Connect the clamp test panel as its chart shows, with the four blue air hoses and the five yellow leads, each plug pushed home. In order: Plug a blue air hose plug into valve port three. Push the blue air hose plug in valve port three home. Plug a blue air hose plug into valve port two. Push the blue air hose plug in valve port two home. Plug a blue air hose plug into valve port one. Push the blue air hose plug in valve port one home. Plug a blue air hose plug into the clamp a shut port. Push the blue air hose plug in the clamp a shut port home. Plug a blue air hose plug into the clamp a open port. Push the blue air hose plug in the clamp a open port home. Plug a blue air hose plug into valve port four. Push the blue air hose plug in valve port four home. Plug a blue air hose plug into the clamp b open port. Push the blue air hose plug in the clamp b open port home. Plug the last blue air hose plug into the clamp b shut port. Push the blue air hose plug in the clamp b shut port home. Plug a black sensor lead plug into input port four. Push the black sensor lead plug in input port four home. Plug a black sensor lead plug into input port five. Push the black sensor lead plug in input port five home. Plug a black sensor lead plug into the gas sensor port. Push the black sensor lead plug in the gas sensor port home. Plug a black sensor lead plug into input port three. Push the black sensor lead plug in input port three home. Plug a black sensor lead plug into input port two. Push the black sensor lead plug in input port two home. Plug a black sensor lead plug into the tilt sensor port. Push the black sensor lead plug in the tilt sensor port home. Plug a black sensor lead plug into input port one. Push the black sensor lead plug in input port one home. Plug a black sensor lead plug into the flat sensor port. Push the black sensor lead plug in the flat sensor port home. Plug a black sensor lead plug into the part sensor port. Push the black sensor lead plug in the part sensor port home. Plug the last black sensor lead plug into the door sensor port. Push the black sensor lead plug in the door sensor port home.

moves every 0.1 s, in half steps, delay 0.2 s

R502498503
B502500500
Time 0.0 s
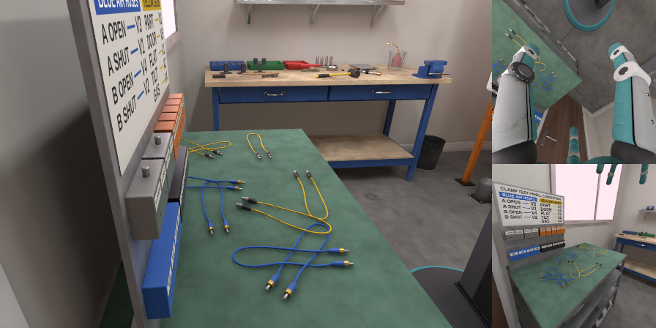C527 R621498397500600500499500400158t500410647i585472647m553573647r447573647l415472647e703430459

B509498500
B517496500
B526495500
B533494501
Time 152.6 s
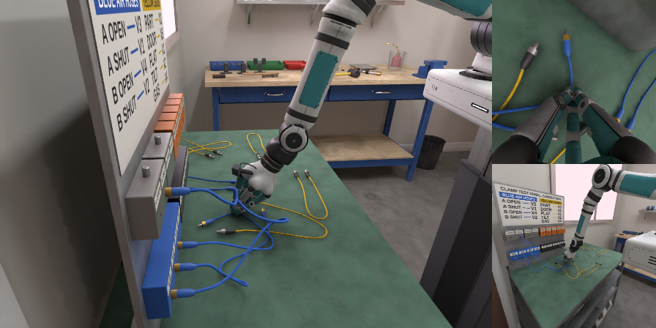C527 R498630432444583500526518595000t500490651i507497651m504507651r497500648l491492652e573484437

Rt500489499m509512499r490517502l484499496
Rt500494500m505507500l483500499
Rr496507501l483504501
Rm501501499r495506502l484505503
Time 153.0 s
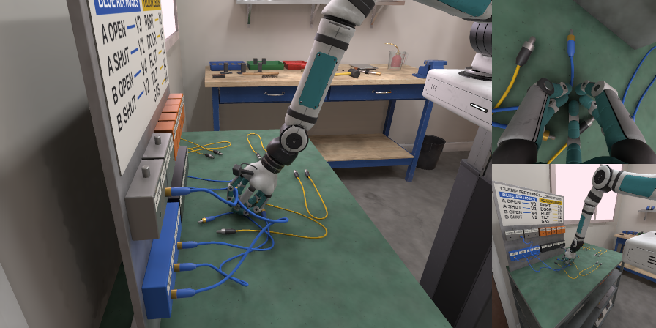C527 R499631433445583501527517595023t500479647i519494646m512516647r490514646l486489644e573485437

Rr495506502l485505504
R508504501r495506502l485505505
R510502503r496506503l484505506
R511498501r496506503l484505507
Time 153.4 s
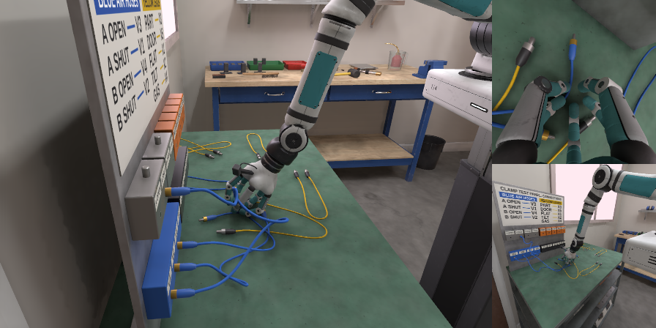C527 R499631433445583501527517595030t500476646i523493646m514519647r488517645l480491642e573485437

R511486501l484505507
R508474501500498497500t500497500i503499500m502502500r496506501l482504505
R504464502498486501500t500494500i506498500m504505500l481502503
R497458502498474507500t500491500i508497500m505507500r497504499l486498501
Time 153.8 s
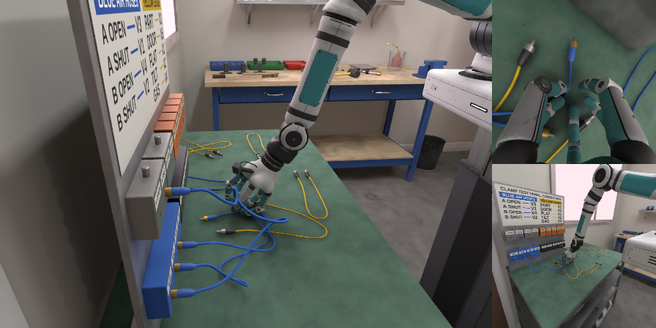C527 R499629433445583501527517595034t500476646i523493646m514520647r484522648l475493646e574483437

R494460502497470510500r498502499l502495499
R493470501497466510500r499501499l509495498
R494478502497464510500l511497498
R494482502496464508500
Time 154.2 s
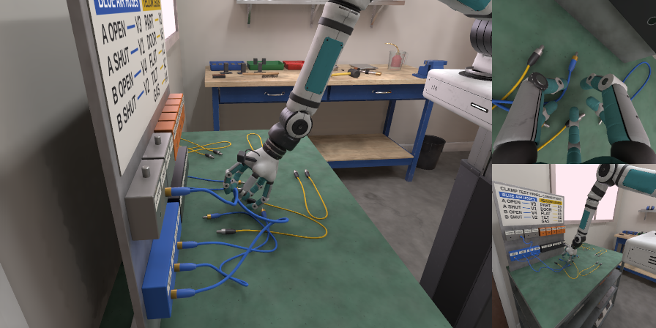C527 R499621433442581492512518598048t500468646i529490646m518525647r481526647l457493649e576477441

R496484501496464508500
R496488501497466510500
R497492500496472508500
R500494500498484504500
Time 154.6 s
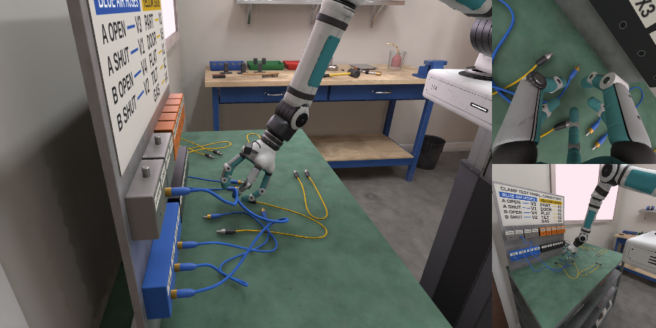C527 R497617433442577474484520597050t500467646i531490646m519527647r481527647l468490647e577476448

R500496500500494503500
hold
hold
hold
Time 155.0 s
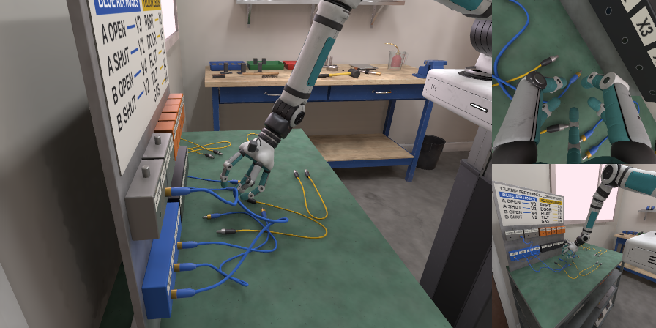C527 R496616432443574466470520593050t500467646i531490647m519527647r481527647l468490647e576477451

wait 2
R483514491499512498500
R463528478499522498500
R455532475500526500500
R457528478501526502500
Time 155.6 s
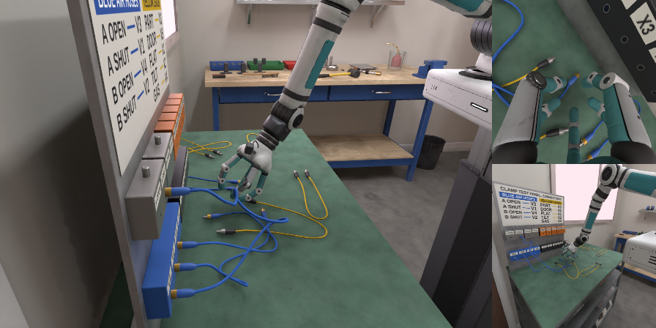C527 R493618431441575469476521595050t500467646i531490646m519527647r481527647l468490647e575479450

R466526483501520502500
R475526487498514501500
R479524493
R486520495t500501500i499501500m499498500r501499500l503500500
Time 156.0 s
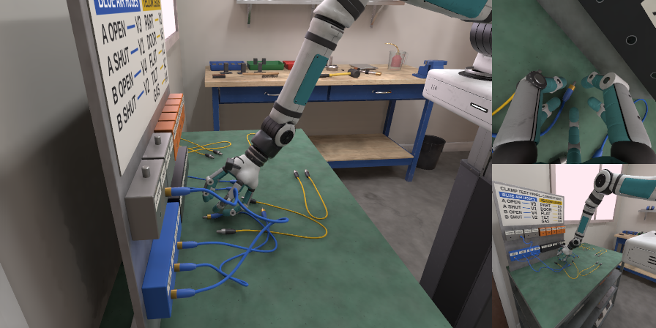C527 R484625426437575479492521597050t500467646i531490646m519527647r481527647l468490647e572487442

R494514499t500505500i495502500m497495500r503496500l506501500
R500508500t500508500i492503500m495493500r505493500l508502500
R502508499t500511500i490503500m494491500r505491501l510504500
R502510499t500511500i489504500m493491500r505490501l510504500
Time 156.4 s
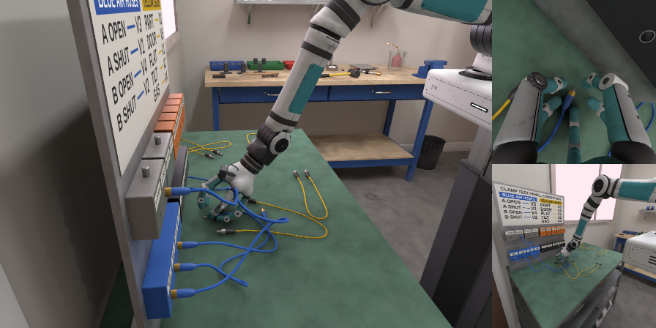C527 R482629425436574480494521597044t500469646i529491647m518524647r483525646l472490647e570492441

R501508502t500512500i488504500m493490500r505490500l511505500
R502506503t500505500i495502499m497496499r501496500l503502500
Rt500508496i489504494m492490494r505489494l511506494
Rt500516490i477507485m485480484r512478485l523511484
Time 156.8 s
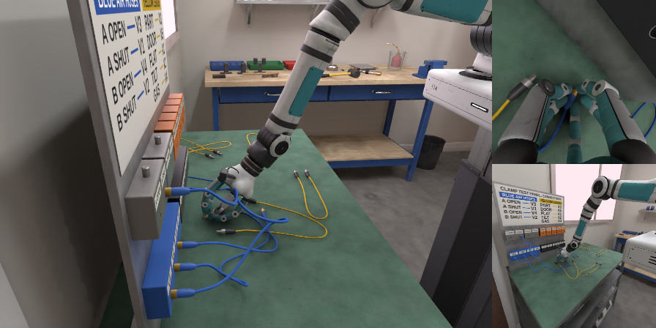C527 R482631425436574480494521598019t500483647i517495647m511514647r492516647l484492647e570494441

Rt500524484i468510475m480473474r518470474l533515473
R503494500t500521485i472509477m483476476r517469473l531516473
R507478502t500516490i478508483m487481483r514473479l526514479
R514458502t500511493i483506488m490485488r511478484l521512484
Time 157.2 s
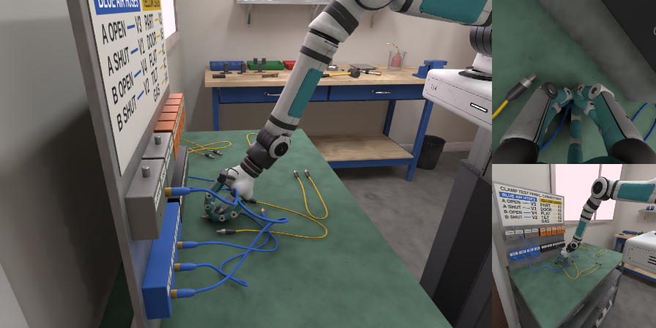C527 R482631425436574480493521597004t500491643i508497642m504507642r496513645l490492644e570495441

R536432504t500508496i488504492m493489492r508482488l516511489
R555420505t500504498i493503496m496494496r505486492l511509493
R542444505t500501500i498501499m499498499r501491496l506507497
Rt500499500i500501500m500499500r500492497l504506497
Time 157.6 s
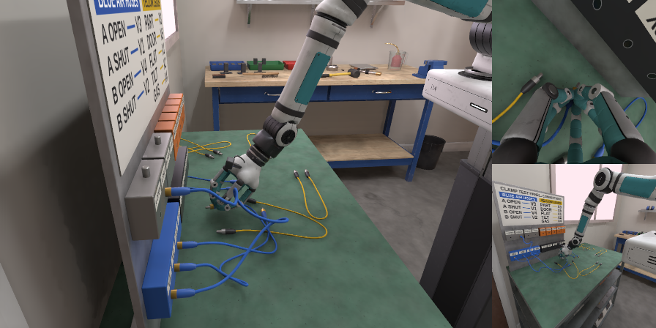C527 R487621425436574479493521597005t500490644i508497643m504506642r496513645l489492645e572486441

Rt500501499i497501499m499498499r501491496l506507496
Rt500503498i495502498m498496498r503489495l508507495
Rt500505498i494503497m497495497r503488494l510508494
Rt500505497i493503495m496494496r504487493l511508493
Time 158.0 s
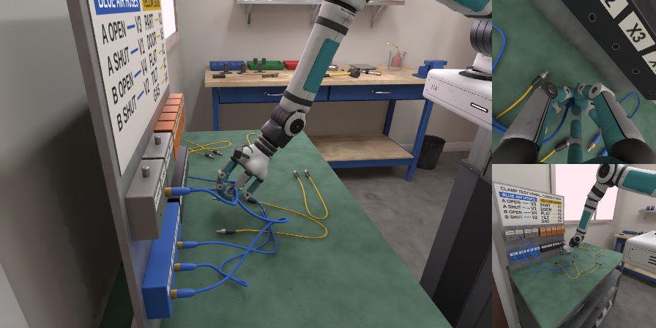C527 R490617426436574479493521597008t500488645i510496644m505507643r495515646l488492646e576478441

Rt500506497i492503495m496494496r505486493l512508493
Rt500506496i491504494m495493495r505485491l513509492
Rt500507496i490504494m495492494r506484491l514509491
Rt500508495i489504493m494491493r507483489l514509490
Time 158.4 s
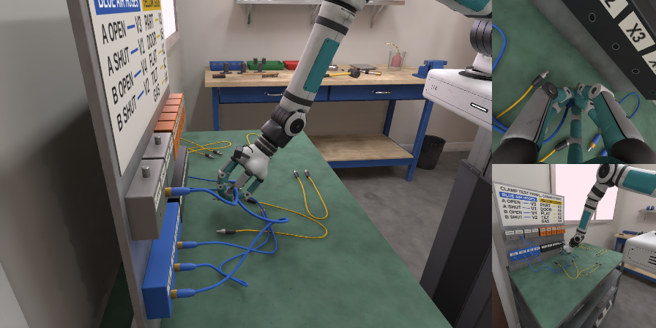C527 R491616426436574479493521597007t500489644i509496643m505507643r495514646l488492646e576478441

Rt500508495i488505492m493490492r507482489l515510489
Rt500505498i493503496m497495496r504487493l510508493
Rt500501500i498501500m500499500r501491497l505506497
Ri498501499r501491496
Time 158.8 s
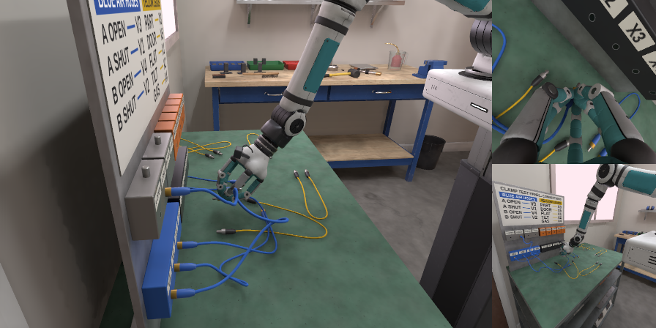C527 R490616426436574479493521597006t500490644i509496643m504506643r495514646l489492645e576478441

Rt500502499i497502498m499498499r502490496l507507496
Rt500504498i494502497m497496497r503488494l509507495
R506494501t500505498i493503496m496495497r504487494l510508494
R516464495501502502500t500506497i492503496m496494496r504486493l511508493
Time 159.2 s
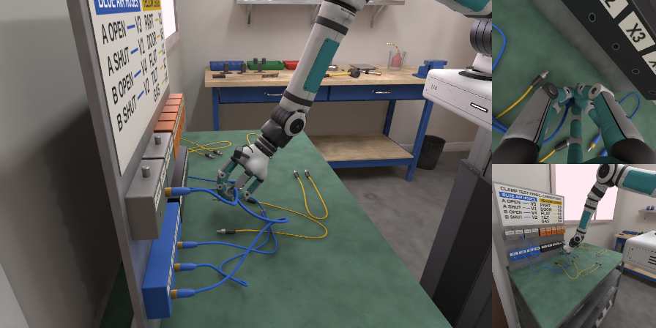C527 R490616426436574479493521597008t500488645i510496644m505507644r495515647l488492646e576478441

R530430489504506505500i491503494m495493495r505485491l512508492
R540408486505506506500t500507496i490504494m495492495r506484491l514509492
R542402485506508508500t500508496i489504493m494491494r507483490l515509491
R537400486507510509500t500509495i488505492m494491493r507482489l516510490
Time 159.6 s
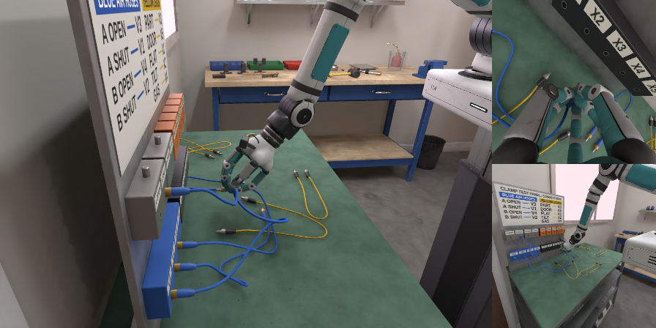C527 R495607424434573482496519598006t500489645i509496644m504507643r495514647l488492646e580471440

R538400483507508509500t500504498i494503497m497495497r504487494l510508494
R537402473509508511500t500501499i497502499m499498499r502490496l506506496
R539406462509508511500
R535418444509504508500t500503498i495502497m498497498r503488494l508507495
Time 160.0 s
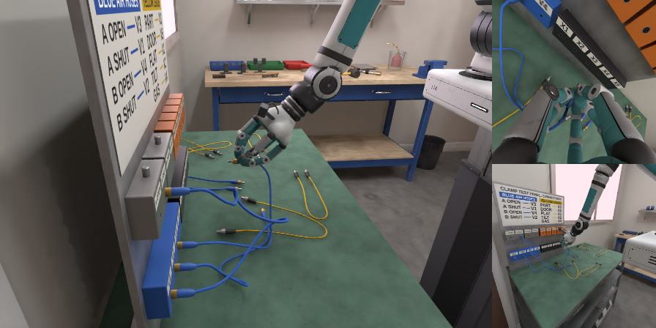C527 R503585420428569490500514599006t500490645i509496644m504507644r495514647l489492647e594454436

R529428429508502507500t500505498i493503496m497495497r504487494l510507494
R520444418507502505500t500506497i492503495m496494496r504486493l511508493
R514454410505502503500t500506497i491504495m496493496r505485492l512508493
R514460405504502502500t500507496i490504494m495493495r506484491l513509492
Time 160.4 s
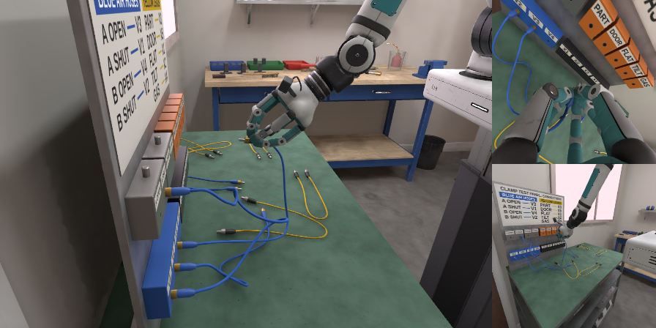C527 R510568407424564497503508600007t500489645i510496645m504507644r495515647l488492647e609443430

R518464402t500508495i489504493m495492494r507483490l514509490
R514466400500502497500t500507496i490504494m495493495r506484491l513509491
R509468401498502494500t500498502i502500502m503504503r498496500l500504500
R504476401497502492500t500498502r498495499l500505500
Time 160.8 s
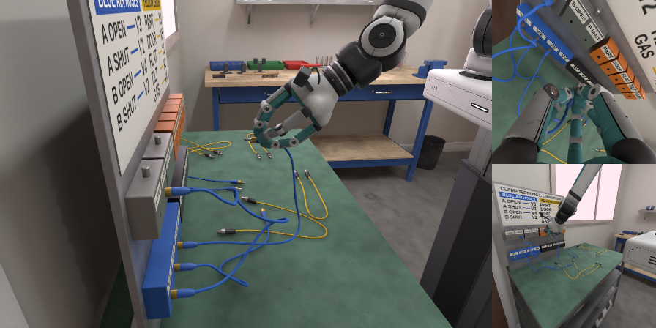C527 R512560385423564500504505600005t500490645i509496645m504506644r495514647l489492647e616441422

R498484400493502491500r498494498
R488496397491502489500r499492497l502507498
R482506400490504487500r499491497
R472520405490504487500r499490497l504508497
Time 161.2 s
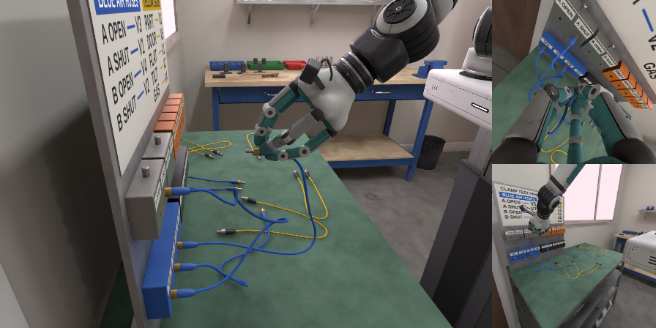C527 R512556363427568499506508599011t500488647i512496647m506509646r494515648l486492648e617444414

R459528415489504489500r498489497l505509497
R441532432487506490500r499488496l505509496
R426528451485508491500r499488496l506510496
R425518472489506496500r499487495l507511495
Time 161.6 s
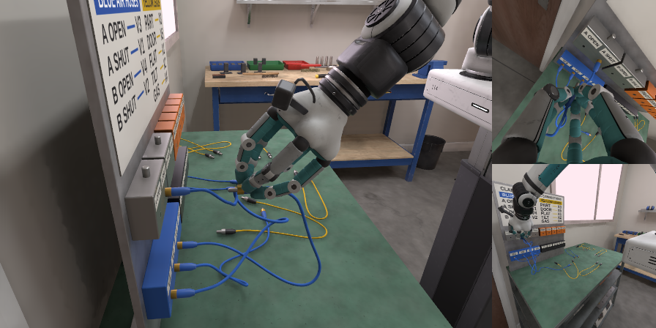C527 R505561342434575497511514598011t500487647i512496647m507510647r493514648l485492649e609454403

R437510491r499486495l507512495
R463502501r499486494l508512494
R485498504r499485494l508513494
Rl509514493
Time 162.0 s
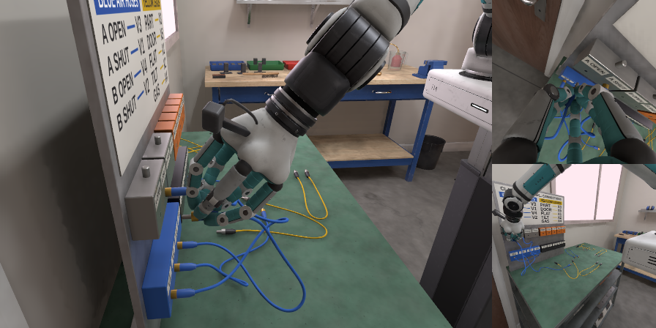C527 R490566336436577495515519597011t500487647i512496647m507510647r493514648l485493648e599468398

R501498504r498484494l510514493
Rr498484493l510515492
Rr498483493l511515492
Rr498482492l511516491
